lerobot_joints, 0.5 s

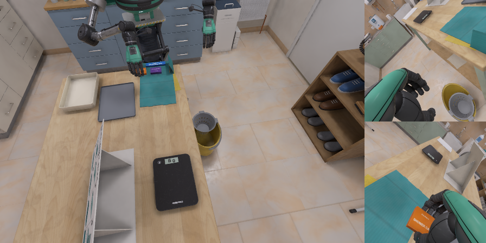R joints 48 36 -43 108 28 -91 51, 540 -153 998, 1 0 -100, 99 -12 1, 43, tips 15 17 124, 21 75 126, 4 74 125, -13 74 121, -28 70 109. L joints 33 84 -37 124 68 -53 23, 441 281 997, 0 0 -100, -94 34 0, 36, tips 15 -21 124, 21 -72 125, 4 -72 125, -13 -73 122, -28 -75 110. Torso joints 317. Base. Camera 1352 -198 1657, -52 18 -83, 35 94 -2
{"right_j1.pos": 47.7, "right_j2.pos": 35.7, "right_j3.pos": -42.7, "right_j4.pos": 107.8, "right_j5.pos": 28.0, "right_j6.pos": -90.7, "right_j7.pos": 50.5, "right_grip.pos": 45, "right_thumb_x.pos": 15.2, "right_thumb_y.pos": 16.7, "right_thumb_z.pos": 124.3, "right_index_x.pos": 21.1, "right_index_y.pos": 74.6, "right_index_z.pos": 125.6, "right_middle_x.pos": 4.4, "right_middle_y.pos": 74.5, "right_middle_z.pos": 125.3, "right_ring_x.pos": -12.8, "right_ring_y.pos": 74.2, "right_ring_z.pos": 121.4, "right_little_x.pos": -27.7, "right_little_y.pos": 70.1, "right_little_z.pos": 109.0, "left_j1.pos": 33.4, "left_j2.pos": 83.7, "left_j3.pos": -36.5, "left_j4.pos": 124.4, "left_j5.pos": 68.5, "left_j6.pos": -53.1, "left_j7.pos": 22.7, "left_grip.pos": 38, "left_thumb_x.pos": 14.7, "left_thumb_y.pos": -21.1, "left_thumb_z.pos": 123.8, "left_index_x.pos": 21.5, "left_index_y.pos": -72.3, "left_index_z.pos": 125.4, "left_middle_x.pos": 3.8, "left_middle_y.pos": -72.1, "left_middle_z.pos": 125.0, "left_ring_x.pos": -12.6, "left_ring_y.pos": -72.9, "left_ring_z.pos": 121.7, "left_little_x.pos": -27.9, "left_little_y.pos": -75.1, "left_little_z.pos": 109.6, "t1.pos": 316.8, "forward.pos": 0.0, "left.pos": 0.0, "turn_left.pos": 0.0}

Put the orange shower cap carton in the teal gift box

{"right_j1.pos": 45.2, "right_j2.pos": 27.2, "right_j3.pos": -52.2, "right_j4.pos": 118.1, "right_j5.pos": 16.9, "right_j6.pos": -105.3, "right_j7.pos": 67.4, "right_grip.pos": 30, "right_thumb_x.pos": 14.2, "right_thumb_y.pos": 23.4, "right_thumb_z.pos": 123.3, "right_index_x.pos": 21.2, "right_index_y.pos": 70.1, "right_index_z.pos": 124.6, "right_middle_x.pos": 4.3, "right_middle_y.pos": 72.0, "right_middle_z.pos": 124.7, "right_ring_x.pos": -12.7, "right_ring_y.pos": 72.3, "right_ring_z.pos": 121.1, "right_little_x.pos": -27.6, "right_little_y.pos": 70.8, "right_little_z.pos": 109.0, "left_j1.pos": 33.3, "left_j2.pos": 83.6, "left_j3.pos": -36.6, "left_j4.pos": 124.4, "left_j5.pos": 68.4, "left_j6.pos": -53.0, "left_j7.pos": 22.7, "left_grip.pos": 38, "left_thumb_x.pos": 14.7, "left_thumb_y.pos": -20.9, "left_thumb_z.pos": 123.8, "left_index_x.pos": 21.4, "left_index_y.pos": -72.3, "left_index_z.pos": 125.4, "left_middle_x.pos": 3.8, "left_middle_y.pos": -72.2, "left_middle_z.pos": 125.0, "left_ring_x.pos": -12.6, "left_ring_y.pos": -73.0, "left_ring_z.pos": 121.7, "left_little_x.pos": -27.9, "left_little_y.pos": -75.2, "left_little_z.pos": 109.6, "t1.pos": 317.3, "forward.pos": 0.1, "left.pos": -0.1, "turn_left.pos": 0.0}
